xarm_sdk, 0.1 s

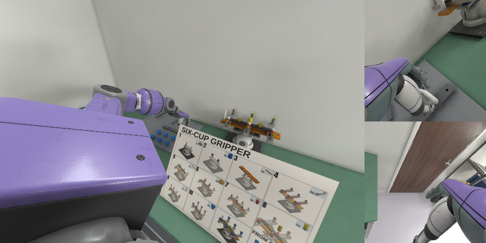R 380 -438 475, 0 0 -100, 98 -18 0, 96, tips 15 -12 123, 21 106 124, 4 106 125, -13 107 122. L 429 654 72, 2 0 -100, -96 -27 -2, 27, tips 15 -26 124, 24 -68 125, 6 -68 125, -10 -40 66. Base. Head 63 32. Camera 127 80 516, 39 76 -52, 89 -45 0
right.set_servo_cartesian([380.4, -437.9, 475.5, -180.0, 0.1, 79.9])
right.set_gripper_position(850)
right.move_thumb(15.0, -12.0, 123.1)
right.move_index(21.1, 105.7, 124.2)
right.move_middle(4.0, 106.2, 125.3)
right.move_ring(-12.5, 106.7, 121.6)
left.set_servo_cartesian([428.7, 653.7, 72.0, -178.6, -0.3, -74.5])
left.set_gripper_position(240)
left.move_thumb(15.1, -25.8, 124.3)
left.move_index(23.8, -67.7, 125.5)
left.move_middle(6.2, -68.1, 124.8)
left.move_ring(-9.9, -40.4, 65.6)
base.move(0.0, 0.0, 0.0)
head.move(63.1, 31.5)

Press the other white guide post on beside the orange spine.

right.set_servo_cartesian([380.3, -437.9, 475.4, -180.0, 0.1, 79.9])
right.move_thumb(14.9, -11.9, 123.1)
left.set_servo_cartesian([427.8, 654.2, 61.0, -178.6, -0.2, -74.5])
left.set_gripper_position(237)
left.move_thumb(15.3, -26.2, 124.0)
left.move_index(23.7, -68.4, 125.0)
left.move_ring(-9.9, -40.4, 65.7)
head.move(63.0, 31.5)
